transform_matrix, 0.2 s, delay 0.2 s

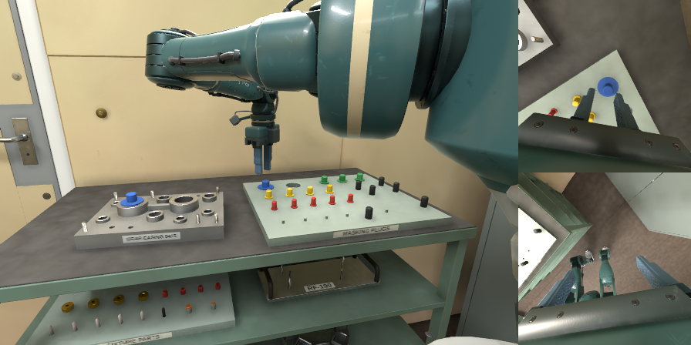R 341 -187 248, 0 0 -100, 0 -100 0, 110. L 441 461 80, 0 0 -100, 98 -22 0, 35. Base. Camera -270 210 292, 90 33 -29, 34 -94 -1
right matrix: 1.000 -0.001 0.000 0.341 -0.001 -1.000 0.000 -0.187 0.000 0.000 -1.000 0.248; gripper: 0.110
left matrix: 0.219 0.976 -0.005 0.441 0.976 -0.219 0.002 0.461 0.001 -0.005 -1.000 0.080; gripper: 0.035
base: 0.000 0.000 0.000

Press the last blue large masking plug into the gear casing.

right matrix: 1.000 -0.001 0.000 0.341 -0.001 -1.000 0.001 -0.187 0.000 -0.001 -1.000 0.248
left matrix: 0.209 0.978 -0.001 0.448 0.978 -0.209 0.002 0.456 0.002 -0.002 -1.000 0.068
